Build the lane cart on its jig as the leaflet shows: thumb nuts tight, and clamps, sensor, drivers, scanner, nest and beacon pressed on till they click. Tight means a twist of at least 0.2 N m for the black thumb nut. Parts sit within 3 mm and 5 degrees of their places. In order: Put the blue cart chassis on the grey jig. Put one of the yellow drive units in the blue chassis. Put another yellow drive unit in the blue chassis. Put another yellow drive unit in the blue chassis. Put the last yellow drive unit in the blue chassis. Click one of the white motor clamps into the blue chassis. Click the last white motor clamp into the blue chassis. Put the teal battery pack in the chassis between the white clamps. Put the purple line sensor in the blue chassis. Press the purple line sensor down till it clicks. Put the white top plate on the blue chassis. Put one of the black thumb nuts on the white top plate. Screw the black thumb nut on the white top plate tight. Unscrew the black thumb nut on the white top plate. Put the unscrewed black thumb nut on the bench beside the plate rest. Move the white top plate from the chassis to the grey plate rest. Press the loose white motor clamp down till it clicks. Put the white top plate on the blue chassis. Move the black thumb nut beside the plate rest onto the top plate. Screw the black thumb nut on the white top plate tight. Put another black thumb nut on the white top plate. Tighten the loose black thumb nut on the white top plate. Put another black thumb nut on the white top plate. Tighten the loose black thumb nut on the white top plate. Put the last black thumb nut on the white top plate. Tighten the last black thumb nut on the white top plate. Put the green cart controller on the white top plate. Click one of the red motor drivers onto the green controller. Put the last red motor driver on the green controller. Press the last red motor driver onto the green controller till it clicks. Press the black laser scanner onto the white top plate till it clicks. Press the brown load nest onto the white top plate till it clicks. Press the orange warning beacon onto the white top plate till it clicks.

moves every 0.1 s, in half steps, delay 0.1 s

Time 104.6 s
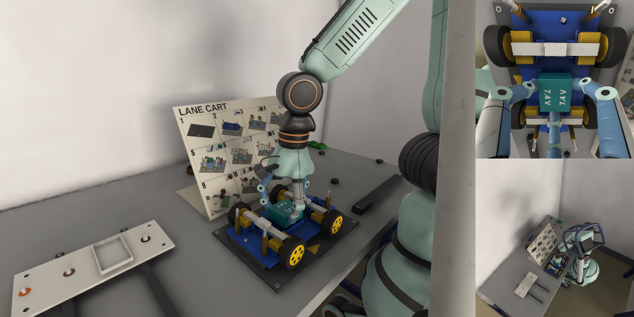C521 R527569366498600499482500598055t500466647i531518648m467519646e590444365

R500510500
R500510500
R500510500
hold
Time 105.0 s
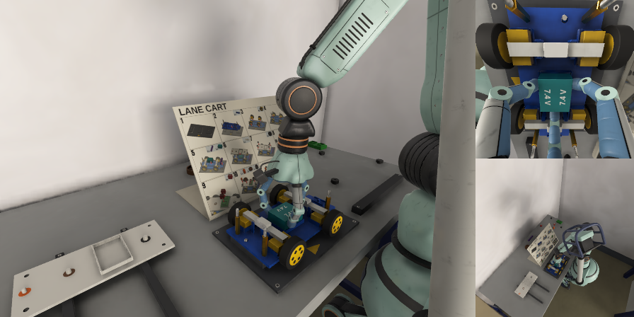C521 R527571366498600499482500598055t500466647i531518648m467519646e587445366

R500498500
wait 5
R500500500t500501500i498498499m501499500
Ri499499500m501500500
Rt500499500i501500500m499500500
Rt500498500i502501500m498501500
